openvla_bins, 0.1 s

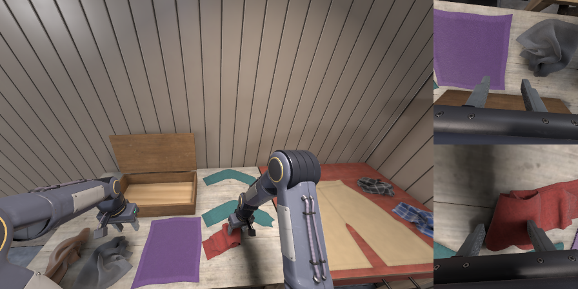R 99 427 718, -16 85 51, -94 3 -34, 69. L -338 319 555, 0 83 56, -100 4 -6, 50. Base. Camera 795, 0 -83 -56

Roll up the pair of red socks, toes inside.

127 130 129 128 128 128 159 128 128 128 128 128 128 117 128 128 128
